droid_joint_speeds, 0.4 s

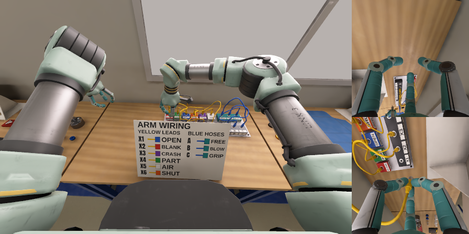R joints 100 6 -105 77 -105 87 85, 559 42 206, 8 8 -99, -74 67 -1, 7, tips 0 -13 144, 8 5 143, -10 6 143. L joints 111 -2 126 67 47 79 -45, 630 399 226, 20 -12 -97, 82 57 10, 38, tips 0 27 146, 23 -13 147, -24 -13 147. Torso joints 457. Base. Head 0 46. Camera 110 12 643, 69 0 -72, 0 -100 1

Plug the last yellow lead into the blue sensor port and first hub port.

[0.00, -0.03, 0.00, -0.04, 0.01, 0.01, -0.02, 0.85, 0.000, 0.000, 0.000, 0.000, 0.000, 0.000, 0.000, 0.000, 0.000, -0.02, 0.03, 0.00, -0.04, -0.01, 0.01, 0.01, 0.73, 0.000, 0.000, 0.000, 0.000, 0.000, 0.000, 0.000, 0.000, 0.000, 0.000, -0.002, 0.006, 0.015, 0.00, 0.00]
